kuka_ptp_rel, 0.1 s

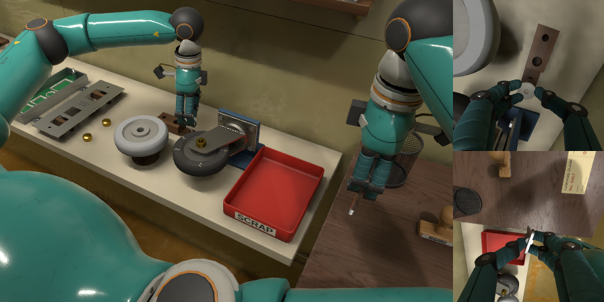R joints 130 100 -61 116 121 -111 -139, 391 -318 227, 1 1 -100, -98 -21 -1, 2, tips 0 -11 145, 12 13 147, -12 4 145. L joints 117 55 -69 89 -82 97 78, 550 112 60, -5 -1 -100, 96 29 -5, 17, tips 0 17 145, 12 -19 147, -12 -15 146. Torso joints 330. Base. Camera -20 -330 624, 63 37 -69, 52 -86 1

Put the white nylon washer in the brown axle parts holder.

R: GRIP(0.0)
L: PTP_REL {A1 -0.03, A2 0.02, A3 -0.01, A4 -0.02, A5 -0.02, A6 -0.02, A7 -0.05}
L: GRIP(2.7)
